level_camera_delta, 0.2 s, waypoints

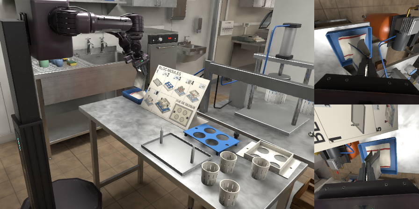R -66 442 1585, 28 92 29, -78 39 -49, 2. L -115 443 1680, 46 89 -2, 78 -39 49, 6. Base. Camera 1501, 2 39 92, 100 -4 0

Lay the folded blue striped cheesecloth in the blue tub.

R532505529503503493498 L534506529503503494494 B500500500
